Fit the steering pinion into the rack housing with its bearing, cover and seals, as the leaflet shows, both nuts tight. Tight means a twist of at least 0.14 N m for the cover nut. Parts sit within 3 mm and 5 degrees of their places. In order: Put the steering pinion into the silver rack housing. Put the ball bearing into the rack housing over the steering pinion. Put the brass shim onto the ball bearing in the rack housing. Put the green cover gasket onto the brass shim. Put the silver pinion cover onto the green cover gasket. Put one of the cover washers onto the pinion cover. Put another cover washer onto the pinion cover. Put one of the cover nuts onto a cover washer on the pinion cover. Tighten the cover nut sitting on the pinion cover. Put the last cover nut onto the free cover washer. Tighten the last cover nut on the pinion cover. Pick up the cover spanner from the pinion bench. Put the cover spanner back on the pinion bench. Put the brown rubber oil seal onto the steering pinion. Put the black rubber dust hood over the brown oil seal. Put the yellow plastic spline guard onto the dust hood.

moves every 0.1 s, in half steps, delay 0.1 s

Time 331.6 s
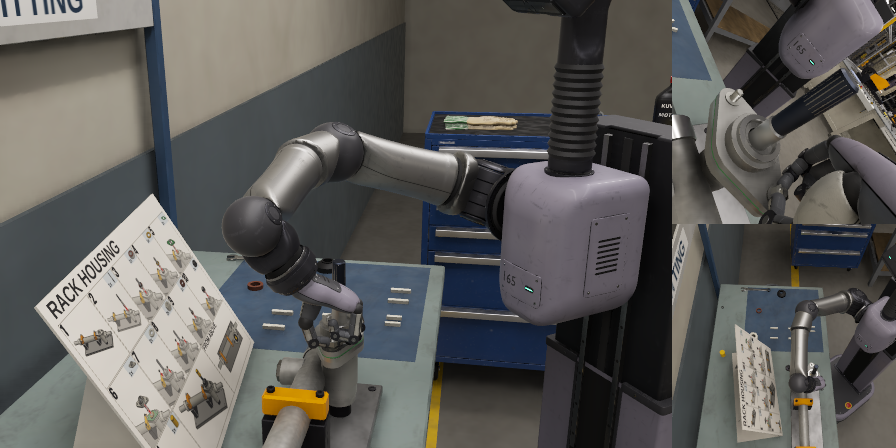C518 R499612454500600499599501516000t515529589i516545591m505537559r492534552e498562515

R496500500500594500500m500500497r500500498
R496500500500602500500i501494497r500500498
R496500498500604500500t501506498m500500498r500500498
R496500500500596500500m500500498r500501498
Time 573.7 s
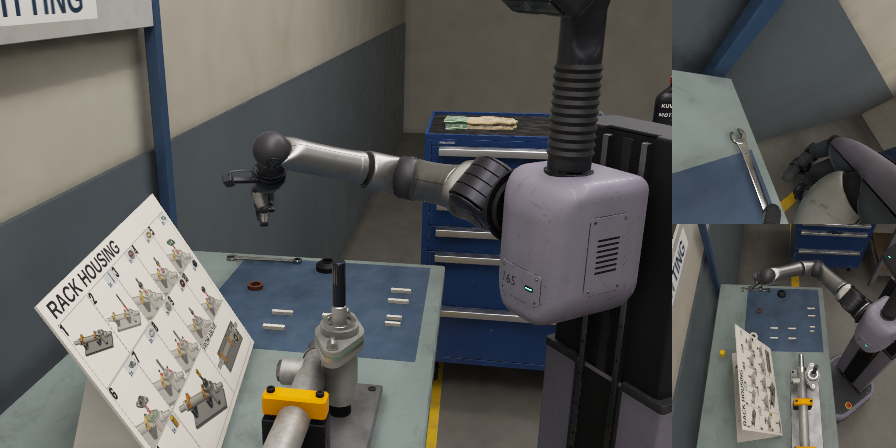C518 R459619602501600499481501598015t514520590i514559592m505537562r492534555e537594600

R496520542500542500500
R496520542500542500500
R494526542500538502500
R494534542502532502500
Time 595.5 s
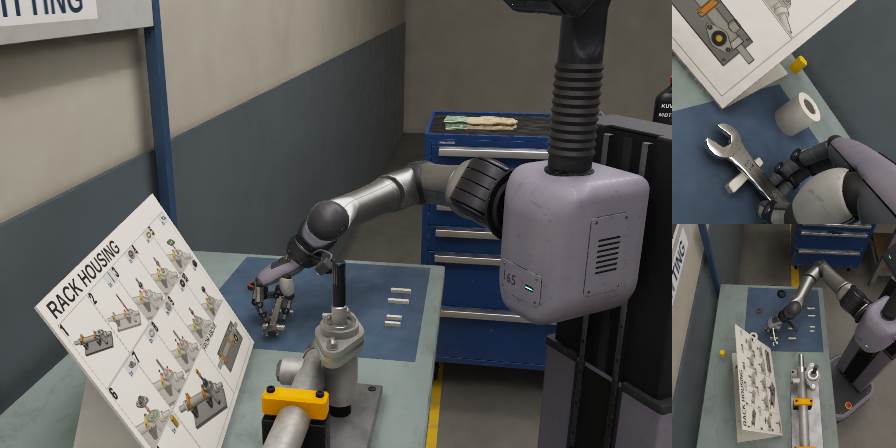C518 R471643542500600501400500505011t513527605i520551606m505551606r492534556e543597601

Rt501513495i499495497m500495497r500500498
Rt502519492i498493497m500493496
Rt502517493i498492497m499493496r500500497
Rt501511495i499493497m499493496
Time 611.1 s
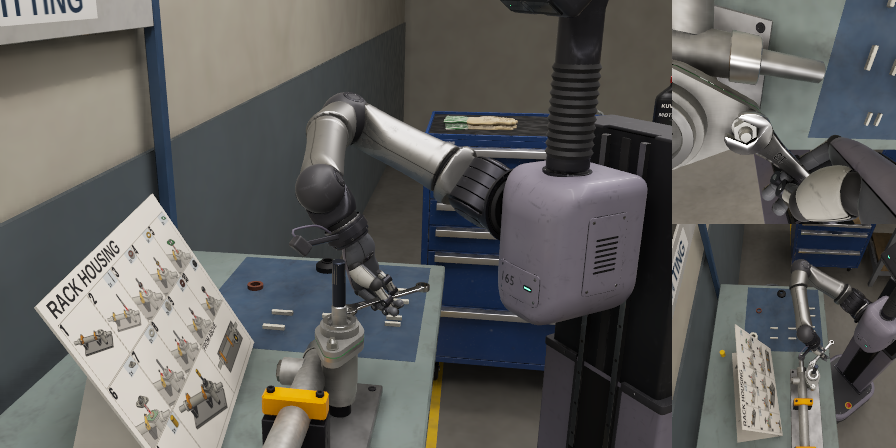C518 R519612482567546441499580560000t513550599i518538603m504535599r491536546e505558566

R509498489500510502500
R509500489500510500500
hold
hold
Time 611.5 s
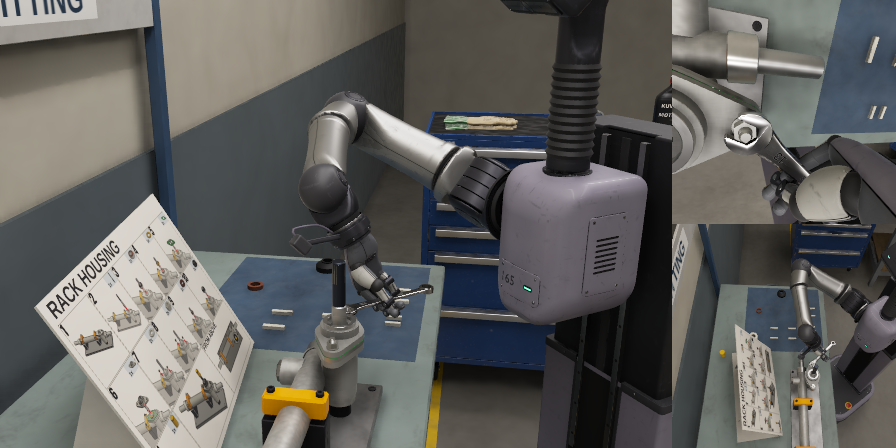C518 R519612481563545437502580560000t513550599i518538603m504535599r491536546e505557566

hold
R507498495500498502500
R504498496500494502500
R504500498500492502500
R502500498500492502500
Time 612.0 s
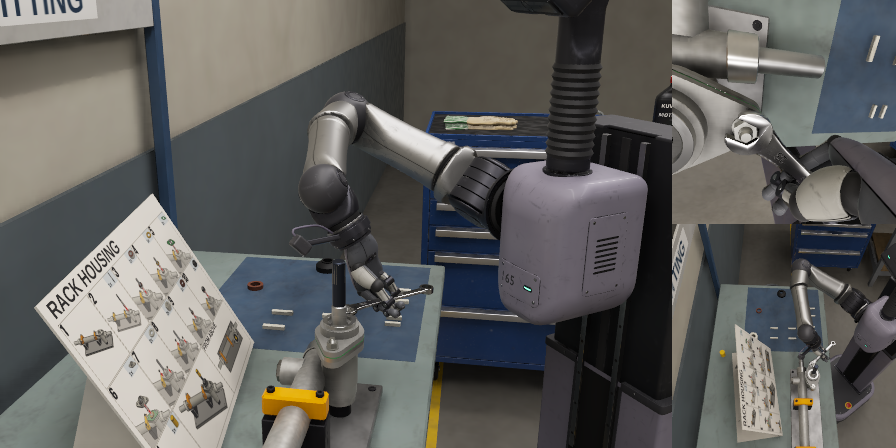C518 R520612481564545438502580560000t513550599i518538603m504535599r491536546e505557566

R502500500500492502500
R502498500500494502500
hold
hold
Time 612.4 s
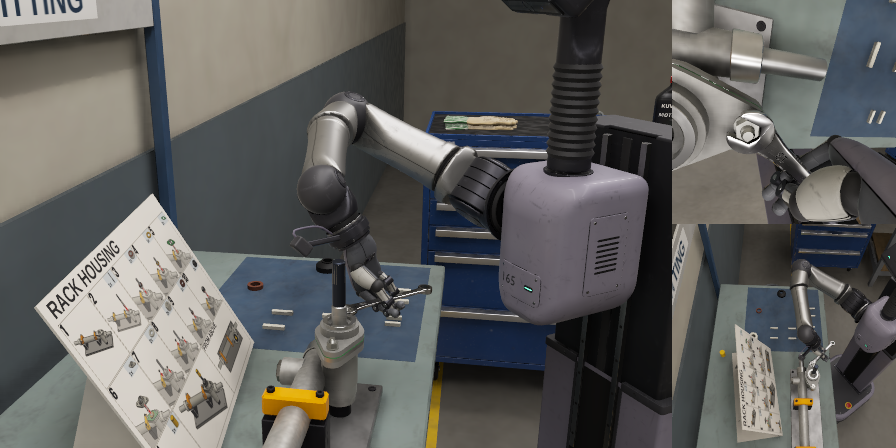C518 R520612481566545441499580560000t513550599i518538603m504535599r491536546e505558566

R504498500500496500500
R504498502502496500500
R505498507502494500500
R507498509502494500500
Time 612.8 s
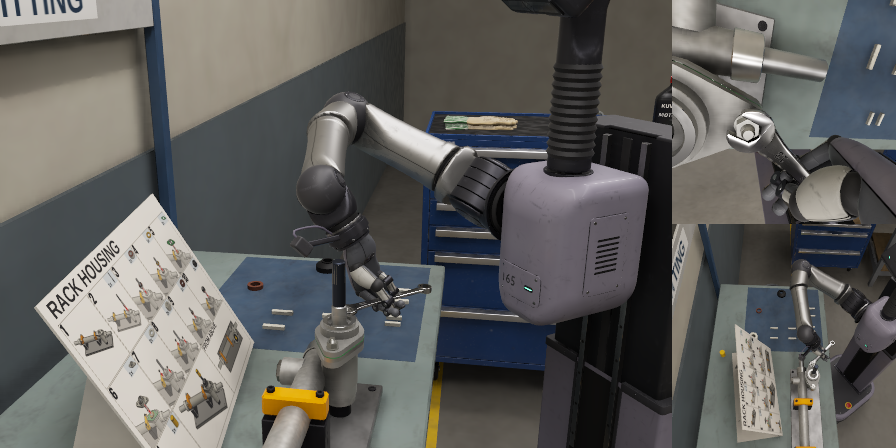C518 R520612482568545442498580560000t513550599i518538603m504535599r491536546e505558566

R507496511
R507496513502496500500
R509496511502498498500
R509496509502498498500
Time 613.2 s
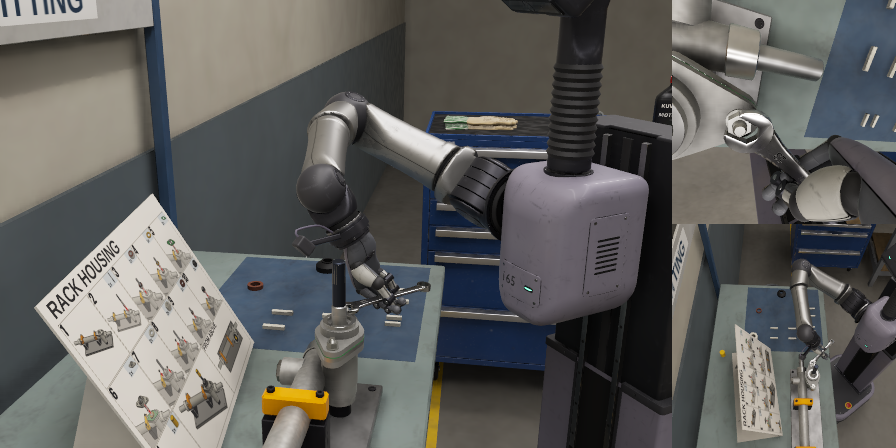C518 R520612484570545444496580560000t513550599i518538603m504535599r491536547e505558567

R509496509
R509496509502500498500
hold
hold
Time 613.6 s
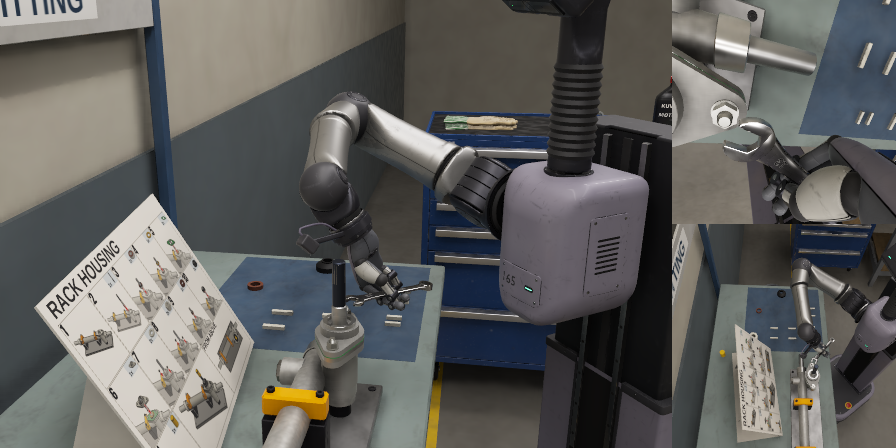C518 R522611486571545445497579561000t513550599i518538603m504535599r491536547e506558568

hold
hold
hold
Re509476495
Re517456489
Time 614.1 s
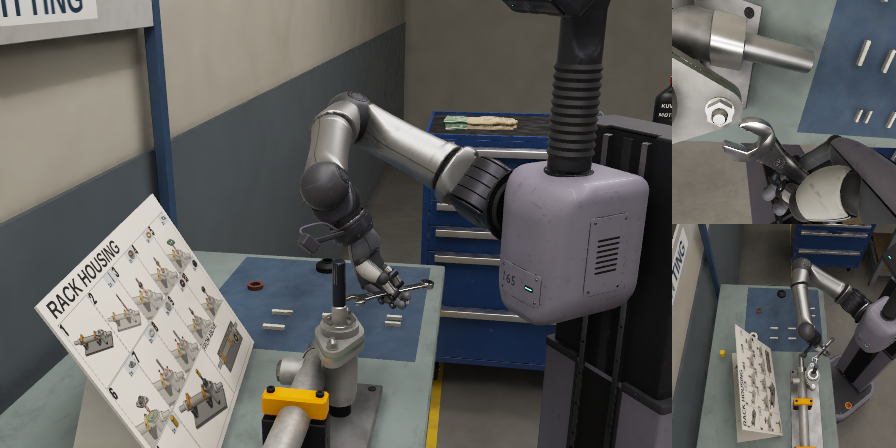C518 R522611486571545445497579562000t513550599i518538603m504535599r491536547e506558568

R502500498e524444484
Re524444480
R502496498e524448482
R506490497500504500500
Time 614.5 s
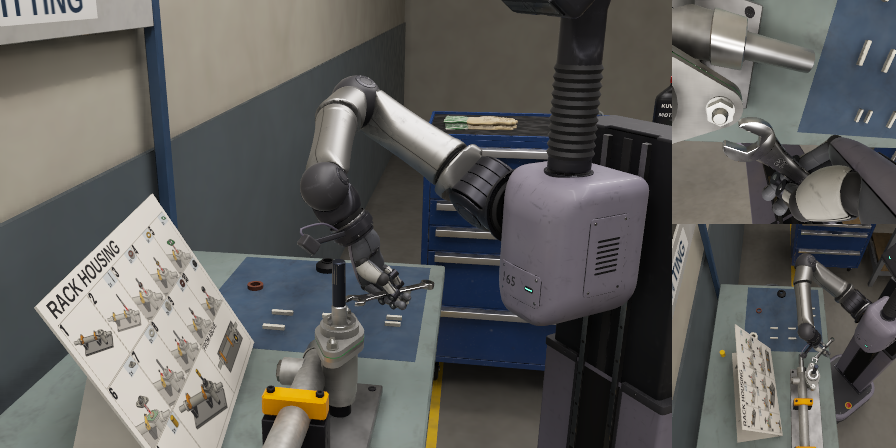C518 R522611486571545445498579562000t513550599i518538603m504535599r491536547e509549566

R510482495502508498500
R517470491502514498500
R523460488504520496500e515492513
R528454480503524494500
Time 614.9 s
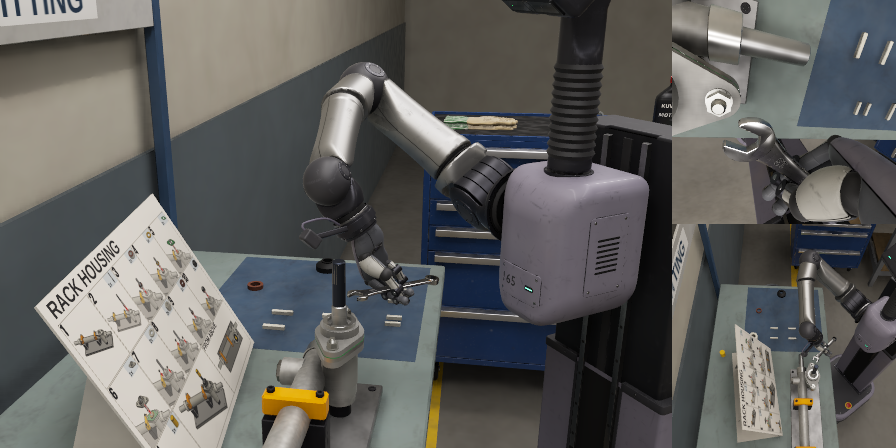C518 R524609485569545443501578562000t513550599i518538603m504535599r491536547e512544565

R531450473503528492500
R530454459499528490500
R527458446497528488500
R522466436495528488500
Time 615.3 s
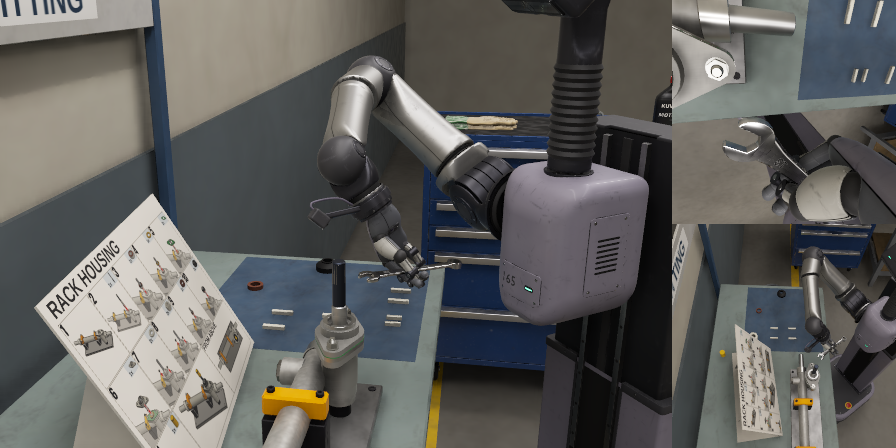C518 R528600480560543432515577562000t513550599i518538603m504535599r491536547e515542566

R516470433493530487500
R510476433493532487500
R504478434493532489500
R496482435493534491500
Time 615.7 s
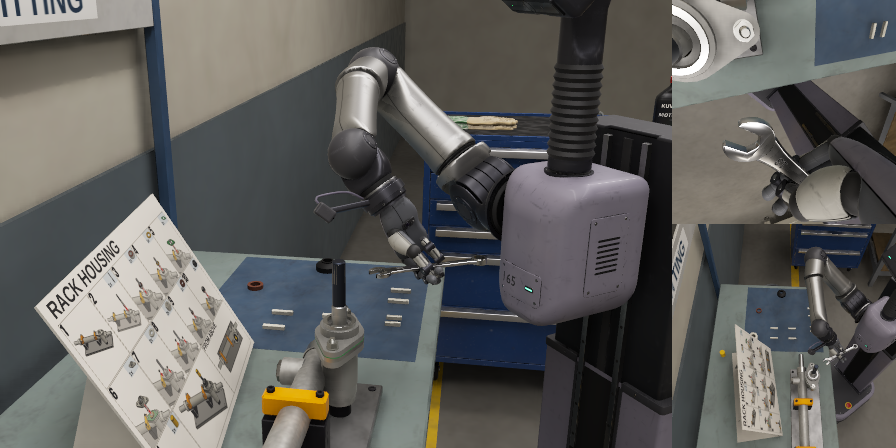C518 R531594468549536421532577555000t513550599i518538603m504535599r491536547e516538560

R493486439491534491500
R489488445491536493500
R489488449490536495500
R488488451492536495500
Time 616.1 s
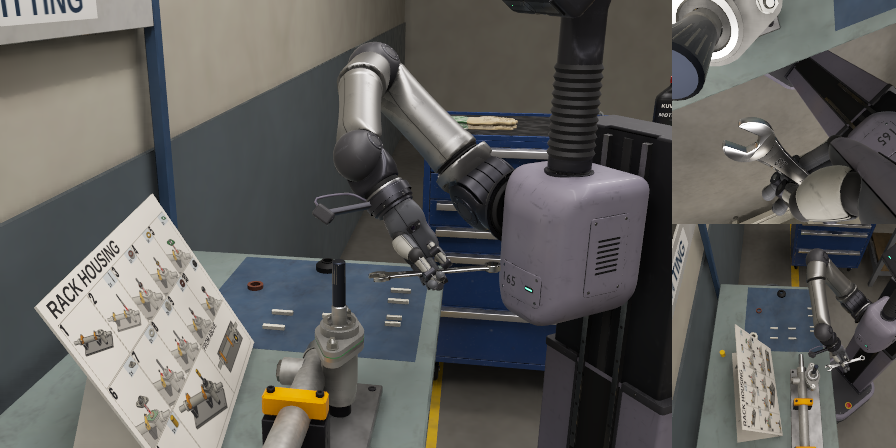C518 R530592457533529410547578542000t513550599i518538603m504535599r491536547e516536556

R486488451492534495500
R484488452492534495500
R484488454490536497500
R484490458490536497500e518478478
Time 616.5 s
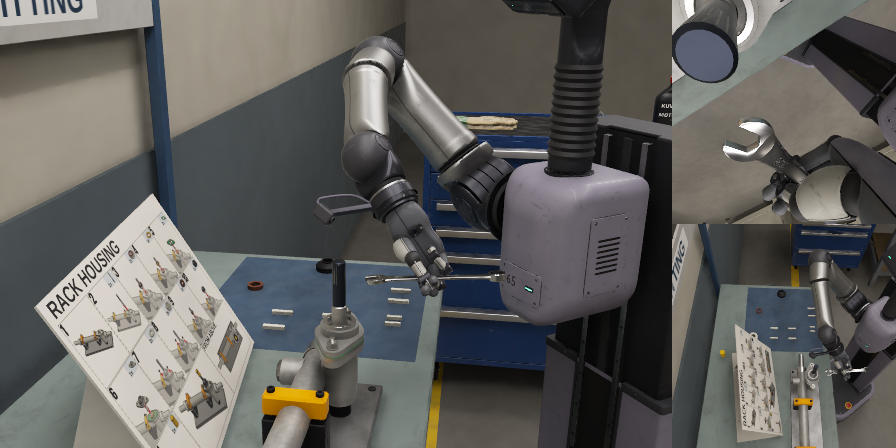C518 R526589448513524404557578527000t513550599i518538603m504535599r491536547e517533552

R483492460490536497500e522474474
R483492460490534497500
R482494460492536497500e523478470
R481494464492536497500
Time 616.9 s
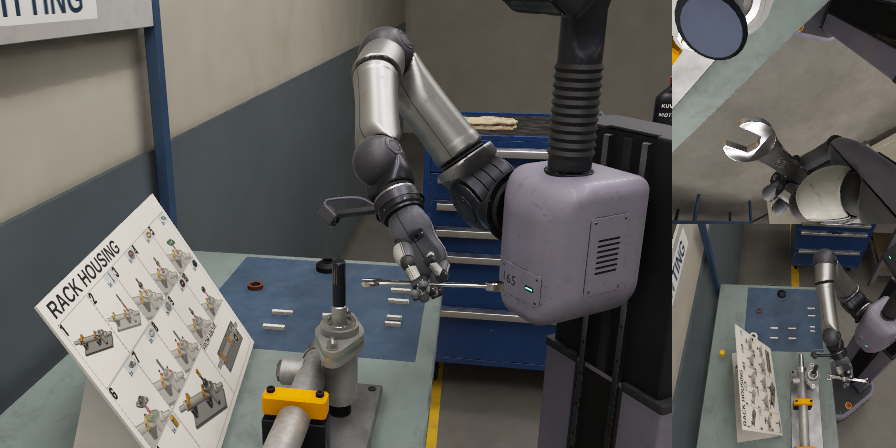C518 R522588440491518402563578509000t513550598i518538603m504535599r491536547e520529547

R479496470494536497500e525478470
R478496474494536497500
R476498476496536498500
R476500476496536498500
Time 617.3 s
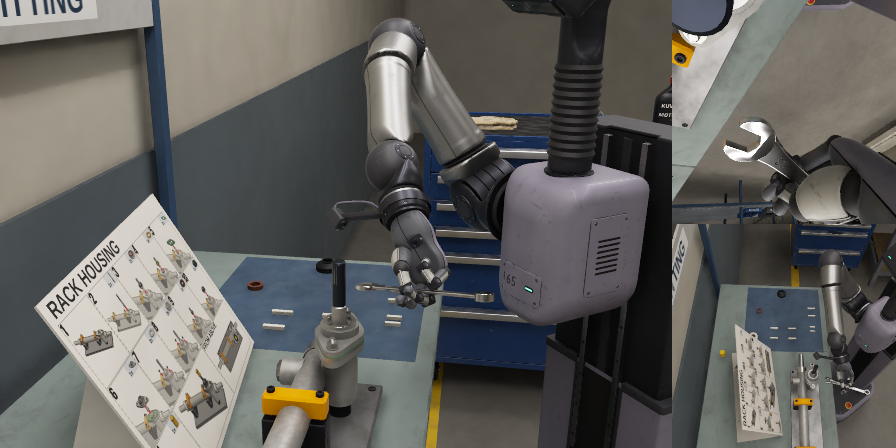C518 R518587435470514406564576491000t513550598i518538603m504535599r491536547e524525542

R474500476496536498500
R474500476498536496500
R476500476498536496500e522488460
R476502478500536496500e526488458
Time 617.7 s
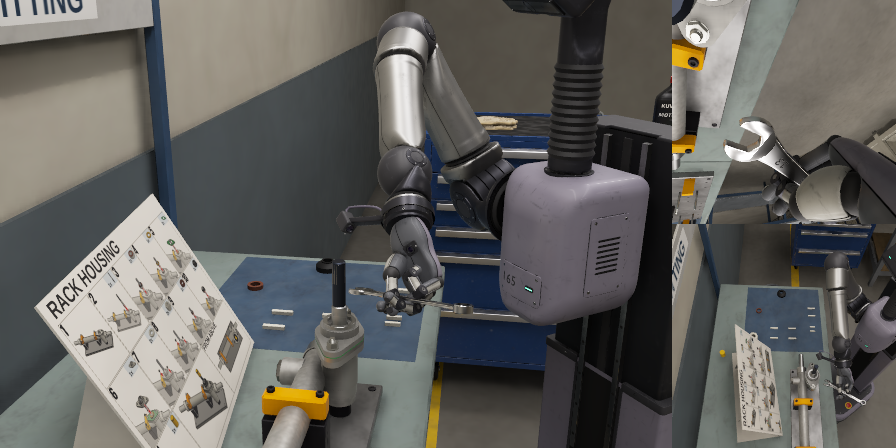C518 R512587431449513415562575475000t513550598i518538603m504535599r491536547e528523535

R474506482505536494500e530488455
R471506483507536495500
R469506485507536493500e559484443
R469508485509534493500e576484435
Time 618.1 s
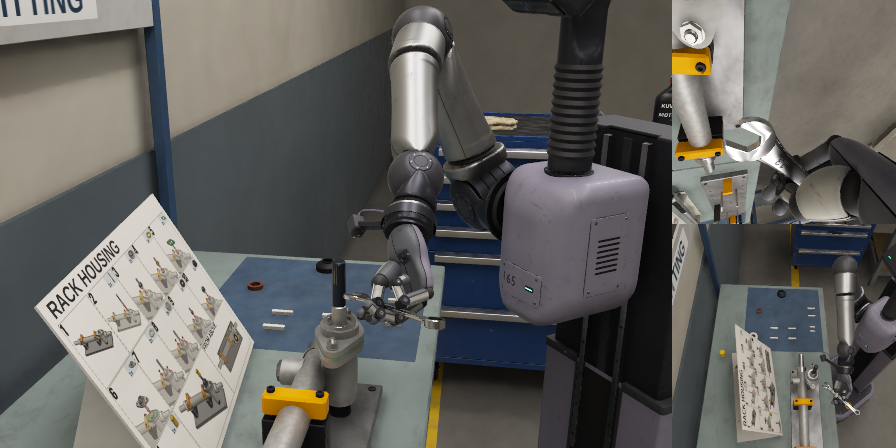C518 R507588428432517429557573463000t513550598i518538603m504535599r491536547e534520527

R472508481507534495500
R473508486505532494500e474516474
R470512493507532493500e407534504
R465518505511534489500
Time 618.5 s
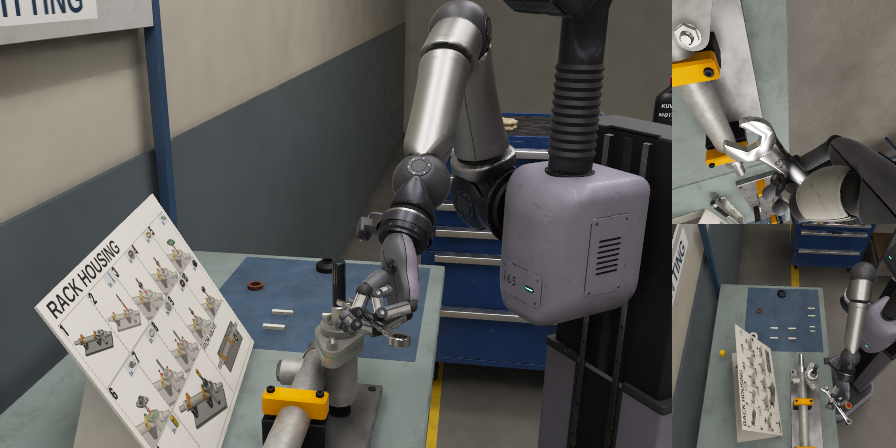C518 R501589425419522446550573454000t513550598i518538603m504535599r491536547e542519517

R463520507513534489500
R474518500513534491500
R478516498511532491500
R476516502511532489500
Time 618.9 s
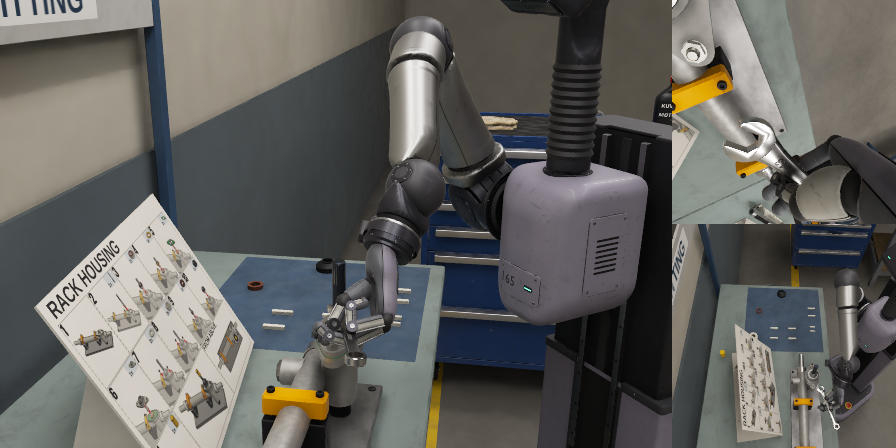C518 R494593426411530466545574449000t513550598i518538603m504535599r491536547e531524515

R473518510511532489500
R475518514513534489500
R476520516513534491500
R478520516511534493500
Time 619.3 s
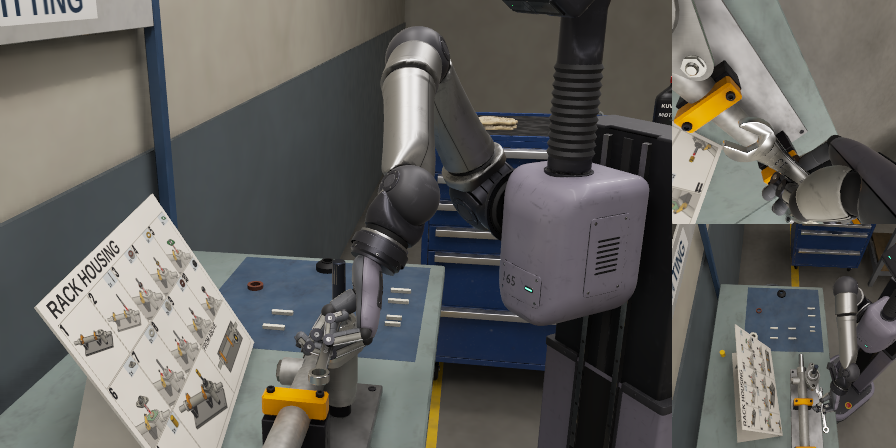C518 R490597428409538487539575446000t513550598i518538603m504535599r491536547e529528510

R478524518509532495500
R480530518506530499500
R482538518504528502500
R486540517501524506500
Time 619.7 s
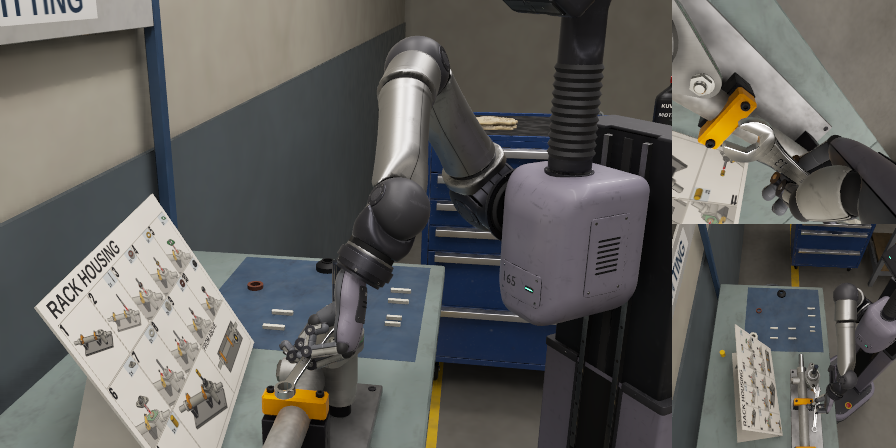C518 R486602432410542508530577443000t513550598i518538603m504535599r491536547e528531504

R489538515499522508500
R491530511499516508500
R493522509499510506500
R497512506500506504500
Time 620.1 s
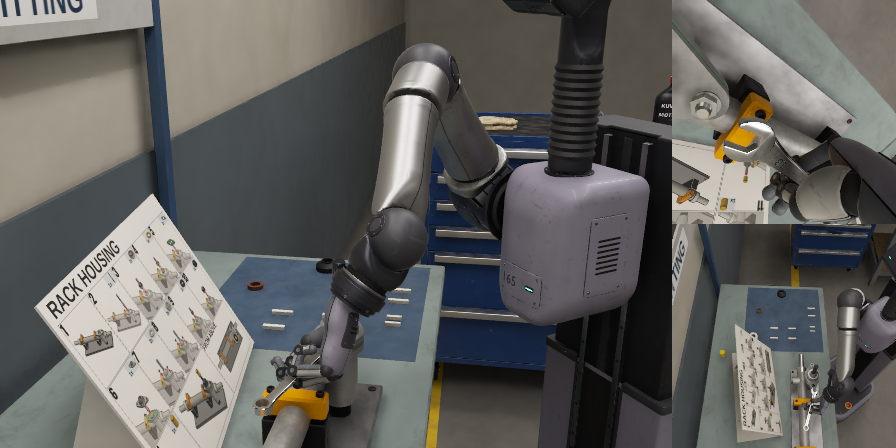C518 R483608435410538521519578440000t513550598i518538603m504535599r491536547e531532499

hold
hold
hold
hold
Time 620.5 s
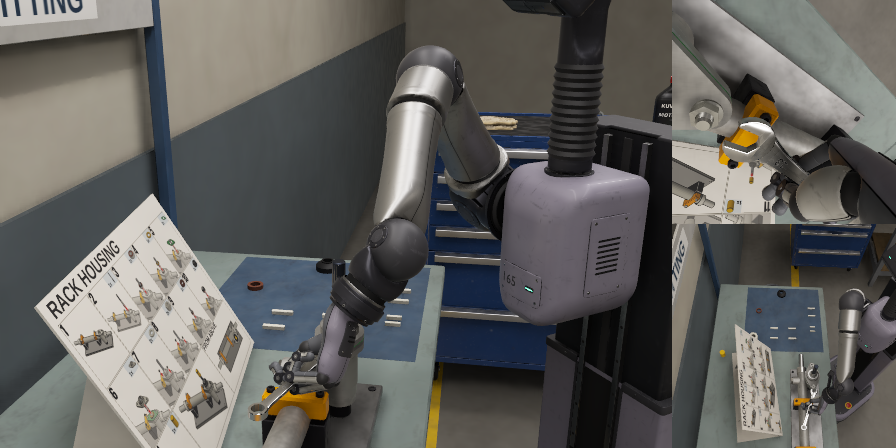C518 R483610436410537524516578440000t513550598i518538603m504535599r491536547e532533497

R500500502
R498504504498502500500
R497506506
R499506508498504500500
R501504508
R501502506
